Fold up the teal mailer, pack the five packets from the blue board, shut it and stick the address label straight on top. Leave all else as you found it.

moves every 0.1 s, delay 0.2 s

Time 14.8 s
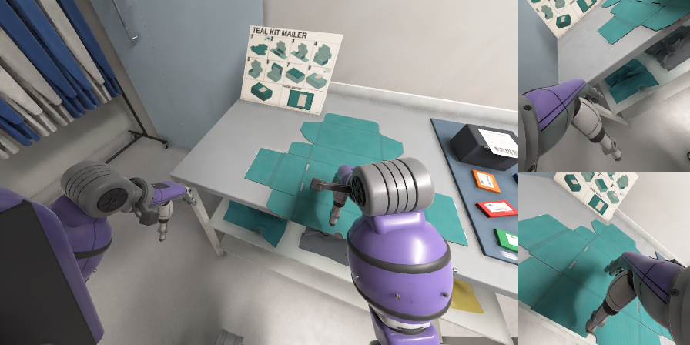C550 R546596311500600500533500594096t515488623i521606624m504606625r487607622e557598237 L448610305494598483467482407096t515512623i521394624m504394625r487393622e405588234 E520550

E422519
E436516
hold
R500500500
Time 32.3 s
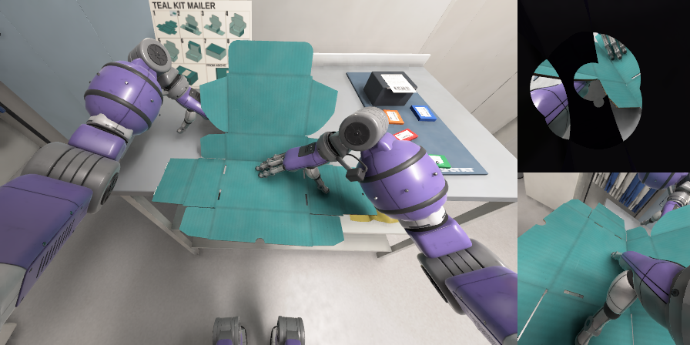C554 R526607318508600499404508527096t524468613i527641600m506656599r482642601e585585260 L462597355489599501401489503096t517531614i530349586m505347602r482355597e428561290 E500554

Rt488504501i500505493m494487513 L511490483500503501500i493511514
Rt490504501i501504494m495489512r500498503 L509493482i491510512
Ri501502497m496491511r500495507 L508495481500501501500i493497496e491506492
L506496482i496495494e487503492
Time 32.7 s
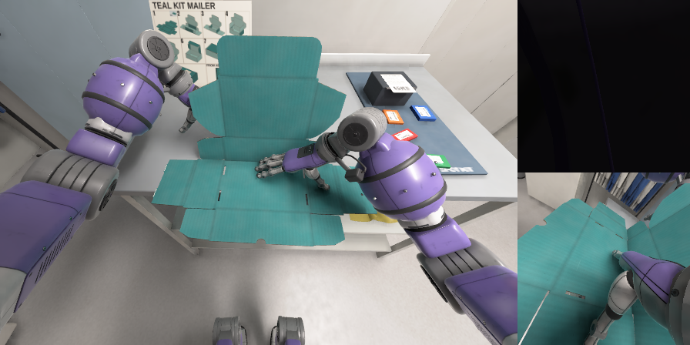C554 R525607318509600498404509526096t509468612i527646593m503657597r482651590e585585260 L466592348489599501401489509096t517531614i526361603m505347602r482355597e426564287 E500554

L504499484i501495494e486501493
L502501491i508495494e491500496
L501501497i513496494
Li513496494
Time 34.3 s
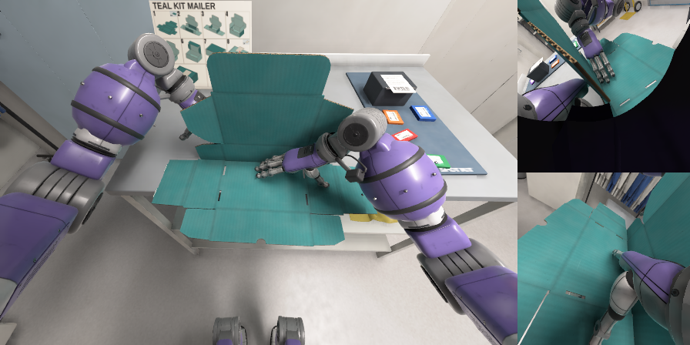C554 R525607318508600498404509526096t507469612i527646594m503657597r482646597e585585260 L469591340488599501401488509096t517531614i520353592m505347602r482355597e421565284 E500554

Li514497493
Li512498494
Li507497493
Li502496493
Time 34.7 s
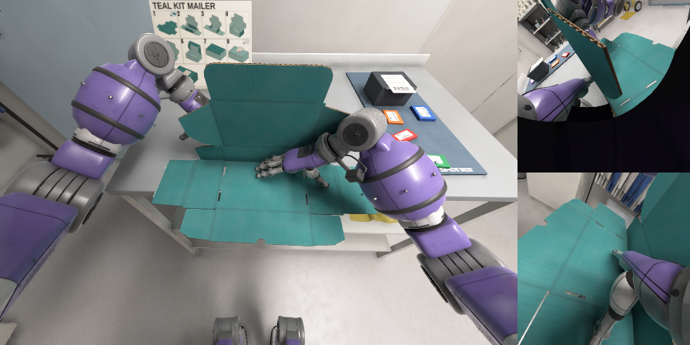C554 R525607318508600498404509526096t507469612i527646593m503657597r482646597e585585260 L469591340488599501401488508096t517531614i532352591m505347602r482355597e421565284 E500554

Li496496493
L499502505i491496494
L496504515i488499497
L493506523500501499500i491501500
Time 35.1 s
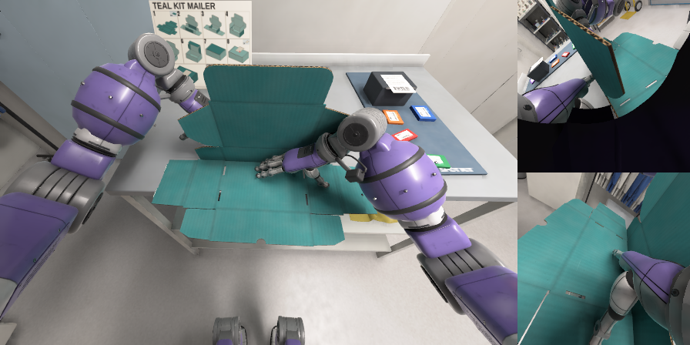C554 R525607318508600498404509526096t506469612i527647593m503657597r482646597e585585260 L468591341488599501401488509096t517531614i527349587m505347602r482355597e421565285 E500554

L491508525500500499500i497506509
L489511524500498499500i506511514
L487513522500495500500i511512514
L484514519501494500500i511510510
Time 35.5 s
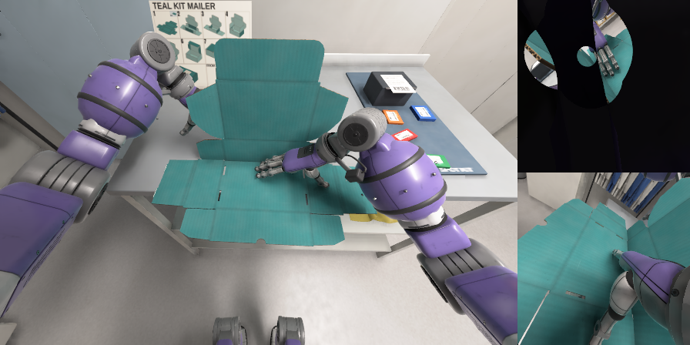C554 R525607318508600498404509526096t506469612i527647593m503657597r482646597e585585260 L465594349489599500401489509096t517531614i519352590m505347602r482355597e425561289 E500554

L478515516501494500500i503500500
L468513511501495500500i498496496
L457511507i497494495
L449511503500499500500i498497497
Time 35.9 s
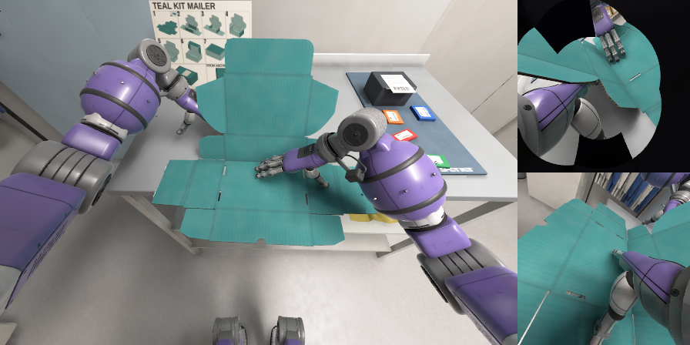C554 R525607318508600498404509526096t506469612i527647593m503657597r482646597e585585260 L455600357490599499401490500096t517531614i529360600m505347602r482355597e425559290 E500554

L447510502500499500500i499499499
L458508502
L478504501500499501500
L494502501
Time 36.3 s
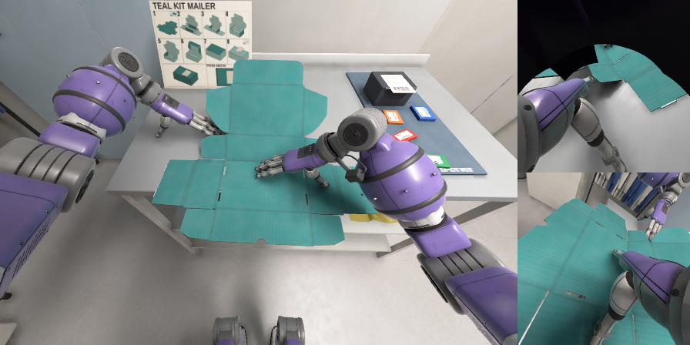C554 R525607318508600499404509526096t506469612i527647593m503657597r482646597e585585260 L435604357491600499400491498096t517531614i527357597m505347602r482355597e419555289 E500554

hold
hold
hold
hold
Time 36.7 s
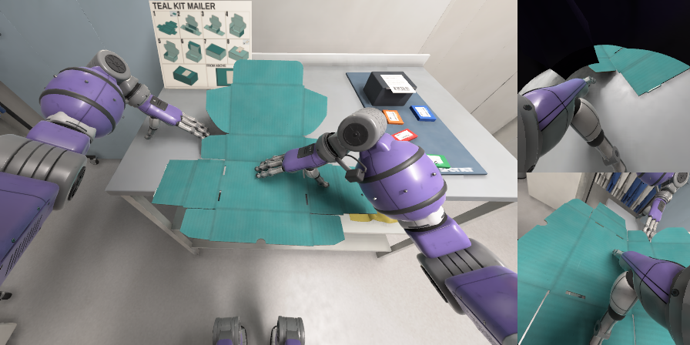C554 R525607318508600498404509526096t506469612i527647593m503657597r482646597e585585260 L433604357490599499401490498096t517531614i527357597m505347602r482355597e419555289 E500554

L501501502
hold
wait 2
L507501486500500501500
L515500471
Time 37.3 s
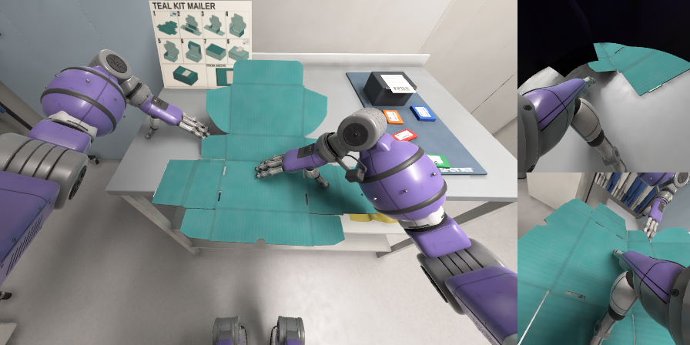C554 R525607318508600498404509526096t506469612i527647593m503657597r482646597e585585260 L434604357489599499401489498096t517531614i527357597m505347602r482355597e419555289 E500554

L513495468500499501500
L506488477500497500500
L503485482i501499499
L505484483499499500500i502498498
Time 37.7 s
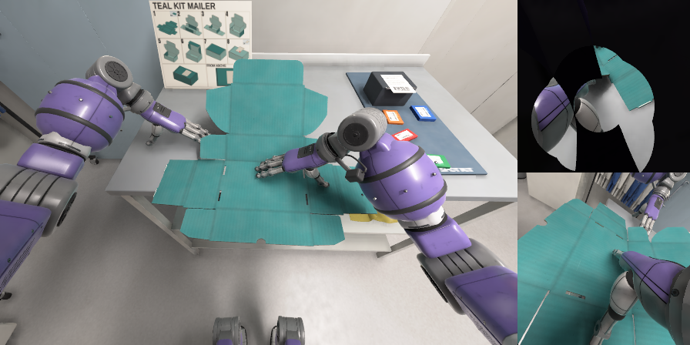C554 R525607318508600498404509526096t506469612i527647593m502657597r482646597e585585260 L438602347488599500401488496096t517531614i526357597m505347602r482355597e411564278 E500554

L508485484e489500491
L510485484i503498498
L513487484499500499500i502499499
L516489486i502500499
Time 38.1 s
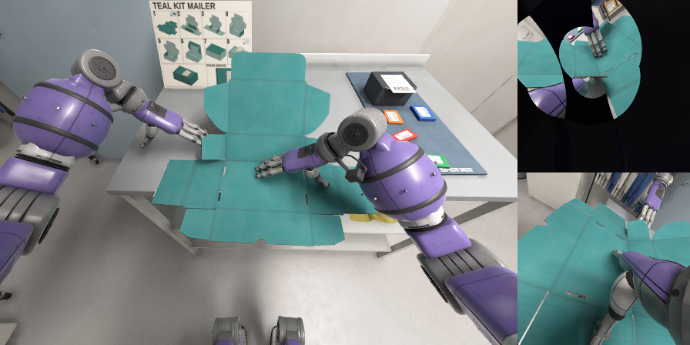C554 R525607318508600498404508526096t506469612i527647593m502657597r482646597e585585260 L440595340487599500401487494096t517531614i527356596m505347602r482355597e406564274 E500554

L519493488i500498497
L521496489i500496494
L523499492i498500500m501498497
L524501494i499502503m502497496
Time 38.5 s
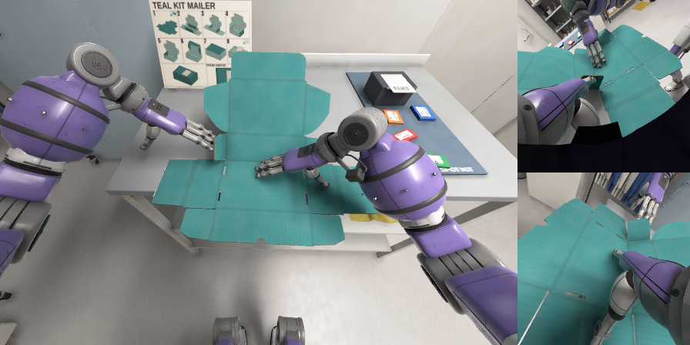C554 R525607318508600498404509526096t506469612i527647593m502657597r482646597e585585260 L449591333487599499401487494096t517531614i528354593m504348603r482355597e406566272 E500554

L524505498i499503504m502496494
L522509501m502496495
L520511503m501498498
L516511505m499503504
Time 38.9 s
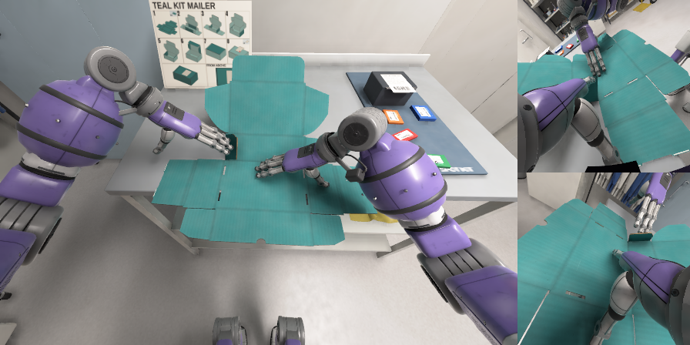C554 R525607318508600499404509526096t506469612i527647593m502657597r482646597e585585261 L457592331488599499401488494096t517531614i527356596m505345600r482355597e409569274 E500554

L508508504m498503504
L503505502
hold
L500501501r500501501
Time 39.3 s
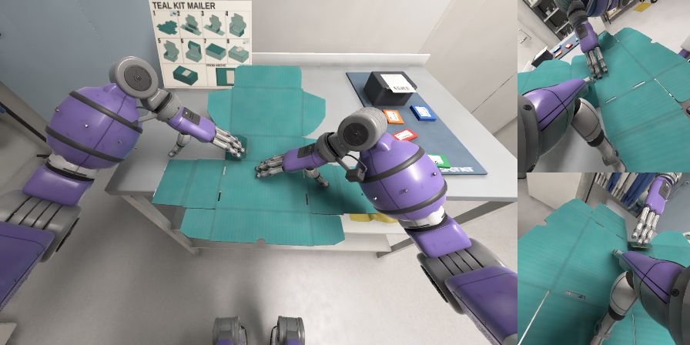C554 R525607318508600498404509526096t506469612i527647593m502657597r482646597e585585260 L463596332488599499401488494096t517531614i527356597m505346601r482355597e412570275 E500554

hold
hold
Lr499501501
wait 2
Lr499500500
